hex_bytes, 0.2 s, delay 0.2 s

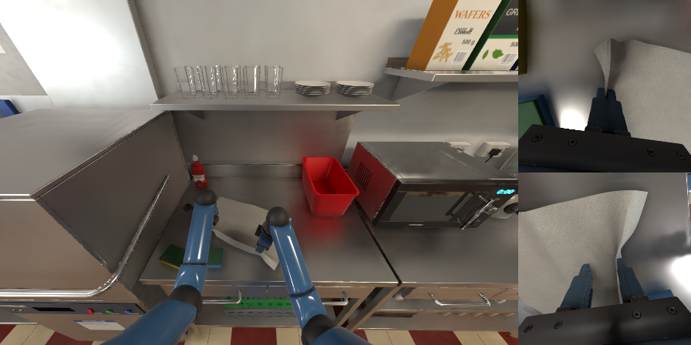R 9 672 421, -24 96 15, -36 6 -93, 38. L -234 671 506, -16 98 15, 36 -8 93, 3. Camera 714, 0 58 82, 100 0 0

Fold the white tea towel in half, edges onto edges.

8926517DF7D18D78D7B7A800800800800800800FFF
